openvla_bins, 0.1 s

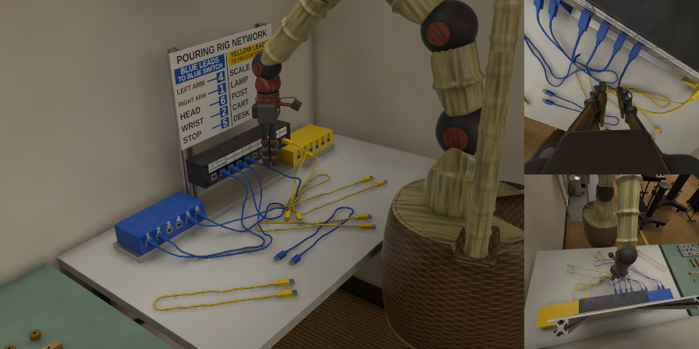R 28 -50 1648, 5 89 45, 18 -45 87, 21. Base. Camera 864, -6 -89 -44

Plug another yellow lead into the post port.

133 131 124 127 110 119 40 128 128 128
